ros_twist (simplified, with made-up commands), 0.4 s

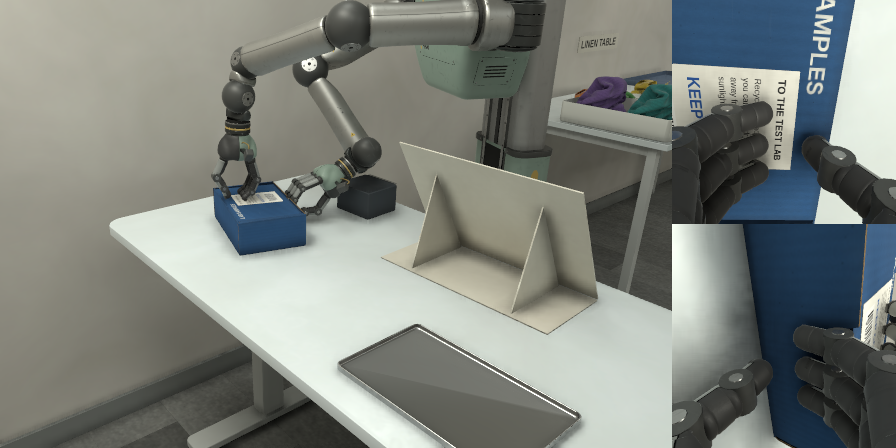R 486 -22 792, 83 8 -55, 54 5 84, 14, tips 0 -17 145, 23 15 147, 0 15 147, -23 16 146. L 637 -19 848, 7 0 -100, 99 8 7, 22, tips 0 21 145, 23 -16 146, 0 -18 146, -23 -17 146. Base. Camera 837 1413 1361, -28 -88 -38, -95 30 2

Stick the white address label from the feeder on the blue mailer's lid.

right_twist: {linear: {x: 0.000, y: 0.000, z: 0.000}, angular: {x: 0.00, y: 0.00, z: 0.00}}
right_gripper: {position: 0.014}
right_thumb: {thumb_x: 0.000, thumb_y: 0.000, thumb_z: 0.000}
right_index: {index_x: 0.000, index_y: 0.000, index_z: 0.000}
right_middle: {middle_x: 0.000, middle_y: 0.000, middle_z: 0.000}
right_ring: {ring_x: 0.000, ring_y: 0.000, ring_z: 0.000}
left_twist: {linear: {x: -0.059, y: -0.005, z: -0.003}, angular: {x: 0.00, y: 0.00, z: 0.00}}
left_gripper: {position: 0.026}
left_thumb: {thumb_x: 0.000, thumb_y: 0.000, thumb_z: 0.000}
left_index: {index_x: 0.000, index_y: -0.007, index_z: 0.002}
left_middle: {middle_x: 0.000, middle_y: -0.001, middle_z: 0.003}
left_ring: {ring_x: 0.000, ring_y: -0.004, ring_z: 0.003}
cmd_vel: {linear: {x: 0.000, y: 0.000}, angular: {z: 0.000}}
